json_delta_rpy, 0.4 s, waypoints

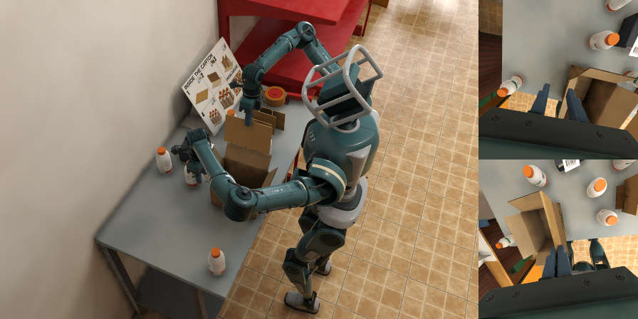R 382 12 1225, 0 22 -97, -1 -97 -22, 2. L 465 267 1154, 0 0 -100, 0 -100 0, 33. Base. Camera -48 1089 2432, 25 -58 -78, -92 -39 -1

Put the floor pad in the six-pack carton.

{"right": {"position": {"x": -9.3, "y": 123.6, "z": -6.1}, "rotation": {"roll": 3.7, "pitch": -0.2, "yaw": 0.4}, "grip": 0.00}, "left": {"position": {"x": -0.3, "y": -0.1, "z": -0.4}}, "base": {"forward": -0.1, "left": 0.2, "turn_left": 0.0}}
